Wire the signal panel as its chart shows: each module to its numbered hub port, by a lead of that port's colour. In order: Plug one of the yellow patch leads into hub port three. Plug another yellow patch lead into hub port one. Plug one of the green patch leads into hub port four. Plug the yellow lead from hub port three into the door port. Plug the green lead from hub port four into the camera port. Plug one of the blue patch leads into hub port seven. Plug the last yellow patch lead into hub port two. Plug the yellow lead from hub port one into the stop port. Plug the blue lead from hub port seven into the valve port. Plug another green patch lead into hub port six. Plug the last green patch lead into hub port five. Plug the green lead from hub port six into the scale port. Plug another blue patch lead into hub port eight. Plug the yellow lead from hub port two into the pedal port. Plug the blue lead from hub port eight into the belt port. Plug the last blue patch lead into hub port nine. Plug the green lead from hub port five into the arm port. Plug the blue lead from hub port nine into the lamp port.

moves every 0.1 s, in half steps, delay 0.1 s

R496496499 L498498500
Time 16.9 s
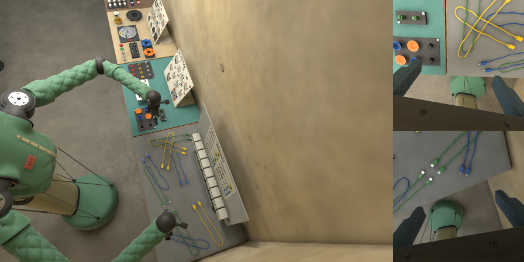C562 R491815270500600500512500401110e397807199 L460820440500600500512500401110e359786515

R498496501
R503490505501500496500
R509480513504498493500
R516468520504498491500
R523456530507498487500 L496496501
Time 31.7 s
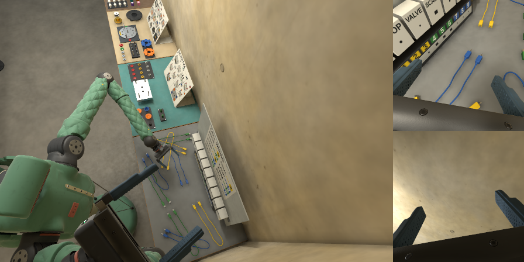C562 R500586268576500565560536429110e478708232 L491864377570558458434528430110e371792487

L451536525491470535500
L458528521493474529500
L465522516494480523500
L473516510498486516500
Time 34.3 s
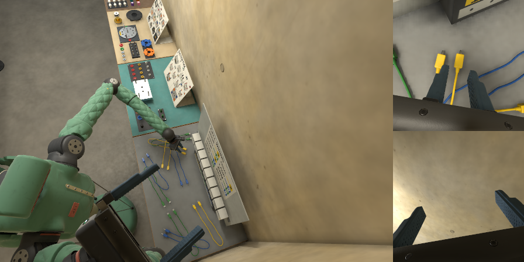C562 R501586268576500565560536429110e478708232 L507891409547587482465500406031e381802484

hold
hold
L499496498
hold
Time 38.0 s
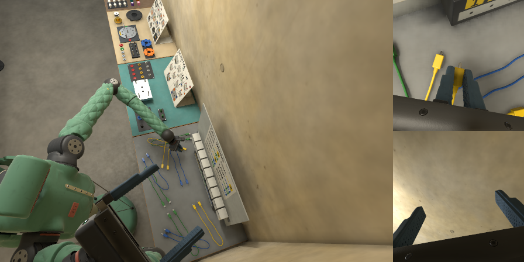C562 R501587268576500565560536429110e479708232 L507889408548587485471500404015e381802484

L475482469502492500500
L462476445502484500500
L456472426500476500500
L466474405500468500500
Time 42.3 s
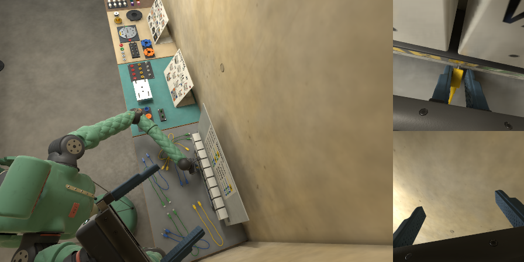C562 R501587268576500565560536429110e478708232 L539895376550585516530500405021e418841451

hold
hold
L499498498500500500479
hold
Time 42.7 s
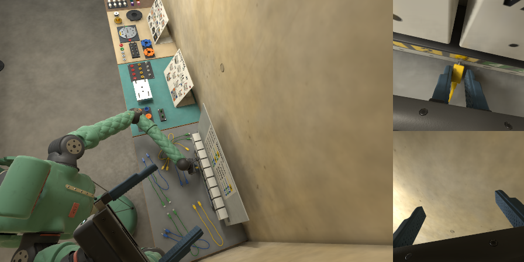C562 R500586268576500565560536429110e478708232 L538895375550585516530500405021e417841452

hold
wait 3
L504496501
L508496502
L514496503
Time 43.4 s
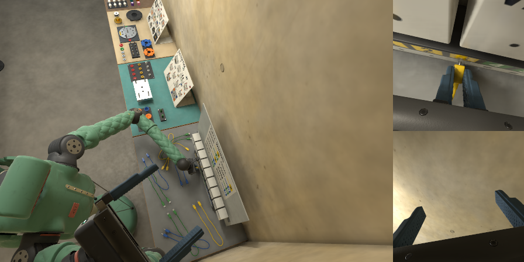C562 R500586268576500565560536429110e478708232 L538895375549586516530500405015e417841452

L516498504
hold
hold
L504498501
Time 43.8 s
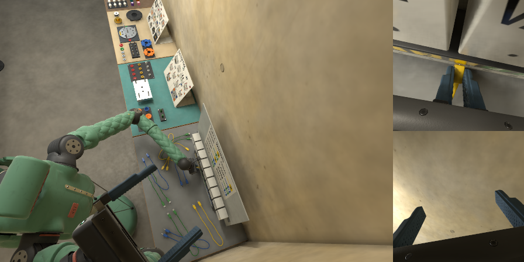C562 R500586268576500565560536429110e478708232 L539895376549586516530500405015e418841451

L500498498
L499498498
L497498497
hold
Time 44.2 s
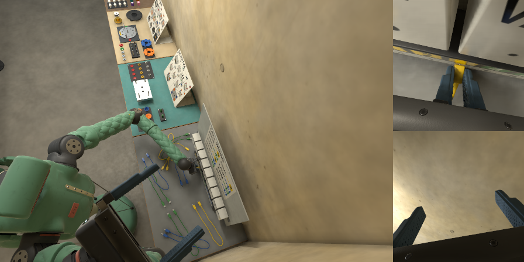C562 R501587268576500565560536429110e478708232 L539895376549586516530500405015e418841451

hold
L497498497500500500516
hold
hold
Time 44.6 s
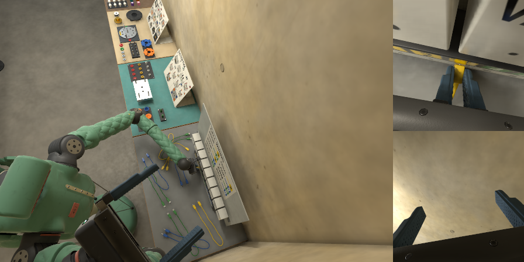C562 R500586268576500565560536429110e478708232 L539895376550585516530500405015e418841451

hold
hold
hold
L492488498
L485474494e508490502
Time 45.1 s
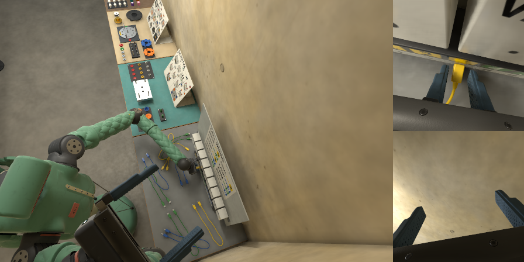C562 R500586268576500565560536429110e478708232 L539895376549585516530500405031e417841451

L471456493500506500500
L455442491500516500500
L445448497500532500500
L444470503500548500500
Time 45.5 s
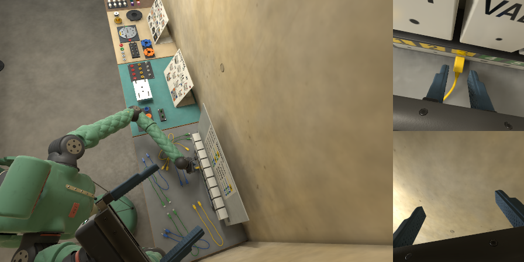C562 R500587268576500565560536429110e478708232 L533888375550586513525500403031e415837456

L445488507500560502500
L446494509500564502500
L448496510500564500500
L446496509500564500500e462438544
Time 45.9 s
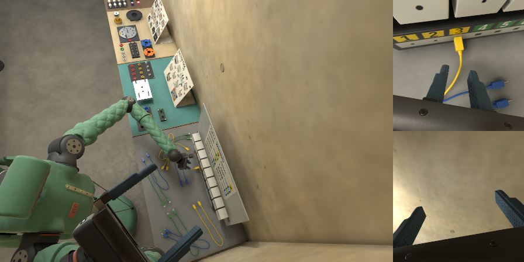C562 R500586268576500565560536429110e478708232 L522884376551586493486500401031e404826468

L446496509500566502500
L446494509500566502500
L446494509500566500500
L446494511500566500500
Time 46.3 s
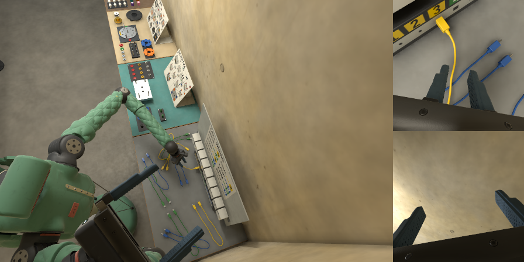C562 R500586268576500565560536429110e478708232 L511884378542586472444501417031e396813477

L446494511498564501500
L446496509500564502500
L446496509500564500500
L446494511500564500500
